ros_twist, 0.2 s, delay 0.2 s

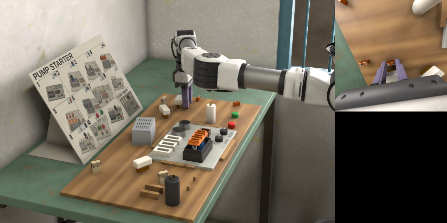R 826 -227 34, -2 -1 -100, -18 98 -1, 24. Camera -36 1311 791, 48 -78 -41, -86 -51 -3

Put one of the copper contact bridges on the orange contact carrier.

twist: {linear: {x: -0.003, y: 0.006, z: 0.035}, angular: {x: 0.00, y: 0.00, z: 0.00}}
gripper: {position: 0.014}
